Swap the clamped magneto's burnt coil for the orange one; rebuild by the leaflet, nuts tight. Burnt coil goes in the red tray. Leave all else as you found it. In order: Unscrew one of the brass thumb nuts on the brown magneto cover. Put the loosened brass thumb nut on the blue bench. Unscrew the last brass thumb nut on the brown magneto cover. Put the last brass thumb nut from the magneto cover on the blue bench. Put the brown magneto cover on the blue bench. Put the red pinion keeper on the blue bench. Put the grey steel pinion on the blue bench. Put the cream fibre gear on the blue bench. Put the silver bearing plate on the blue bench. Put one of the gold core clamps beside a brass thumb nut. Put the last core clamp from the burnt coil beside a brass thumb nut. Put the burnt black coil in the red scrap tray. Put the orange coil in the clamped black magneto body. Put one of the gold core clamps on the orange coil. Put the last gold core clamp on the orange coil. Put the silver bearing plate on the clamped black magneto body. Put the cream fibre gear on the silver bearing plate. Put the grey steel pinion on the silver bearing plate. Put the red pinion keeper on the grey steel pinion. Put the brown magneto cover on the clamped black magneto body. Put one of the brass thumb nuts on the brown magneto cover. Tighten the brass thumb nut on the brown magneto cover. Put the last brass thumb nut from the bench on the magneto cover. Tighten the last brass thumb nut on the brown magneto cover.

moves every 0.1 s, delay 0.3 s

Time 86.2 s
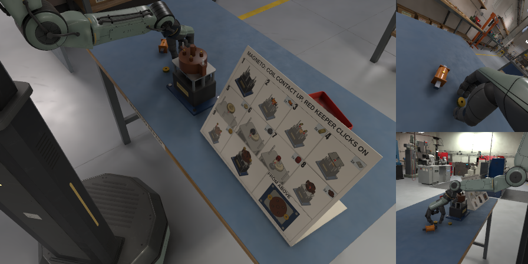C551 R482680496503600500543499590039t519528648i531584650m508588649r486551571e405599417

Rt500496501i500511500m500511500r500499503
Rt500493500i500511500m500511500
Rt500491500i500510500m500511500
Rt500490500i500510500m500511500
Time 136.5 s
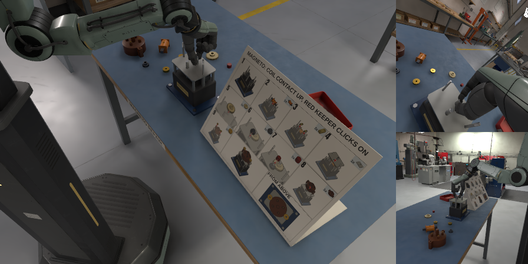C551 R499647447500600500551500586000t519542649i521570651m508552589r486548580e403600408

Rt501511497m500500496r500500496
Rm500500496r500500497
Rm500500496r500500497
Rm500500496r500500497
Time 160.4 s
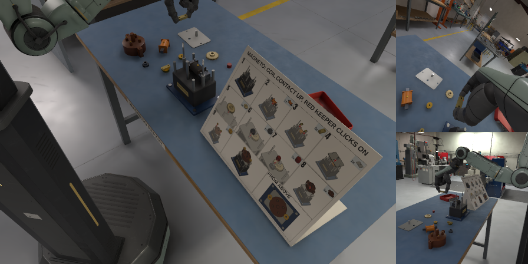C551 R487633485500600499583501556017t519530649i521579650m508554576r486552568e400600414

R497550509
R498550505
R498548502
R499543500
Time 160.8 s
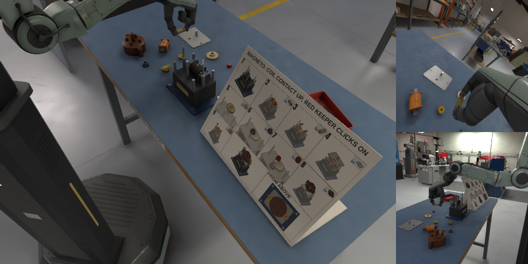C551 R485650494500600499582501557017t520530649i521579650m508554576r486552568e400600415

R500531499
R500518499
R500507499
R500502499
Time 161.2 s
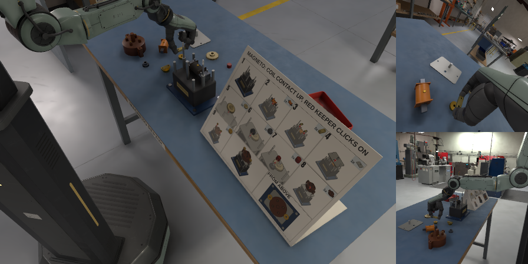C551 R484674496500600499582500557017t520530649i521579650m508554576r486552568e401600417

hold
hold
Rt502514497i502486497
Rt500505499i500495499
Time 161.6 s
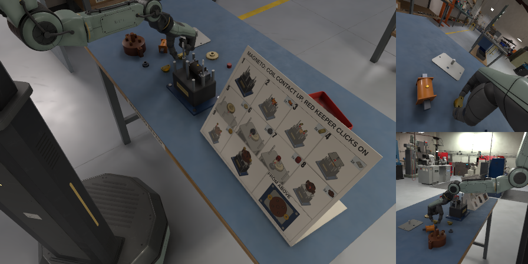C551 R484678496501600500582500557017t520530649i521579650m508554576r486552568e402600417

Rt500499500i500500499
R500500500i500500499
Rt500499500i500501500
hold
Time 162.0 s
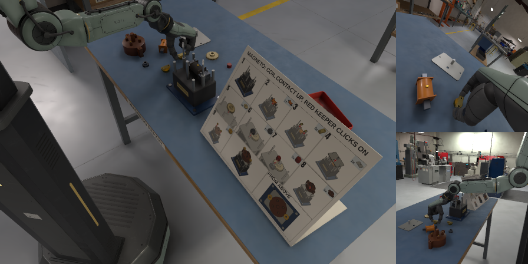C551 R484678496501600500582499557018t520529649i520580650m508554576r486552568e401600417

Rt500497500i500502500
Rt500494500i500507500m500499504r500498503
Rt499493500i499508500m500499507r500499506
Rt499496500i499507500m500500507r500499506
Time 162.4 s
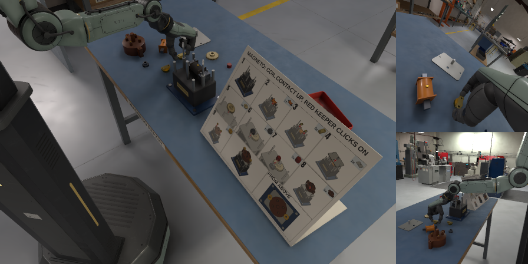C551 R484679496501600500582500557021t520528649i520582650m508554576r486552568e401600417

Rm500500507r500499506
Rm500500506r500498505
R500498500m500499505r500498505
R500491500r500499503
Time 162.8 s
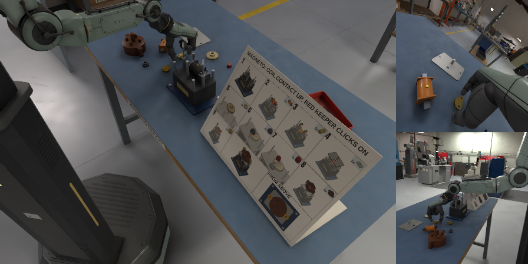C551 R484679496501600500582500557031t520521649i520590650m508553582r486551573e401600417

R500482500499500500500m500500502
R500471499498500499500
R500462498498500499500
R501455494497500498500
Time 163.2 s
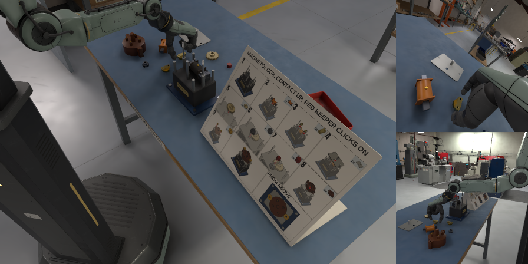C551 R484676496501600500582500557031t519521649i519591650m508552589r486548579e401600417

R503452490496500498500
R505452484495500498500
R507454478495500497500
R509460471495500497500
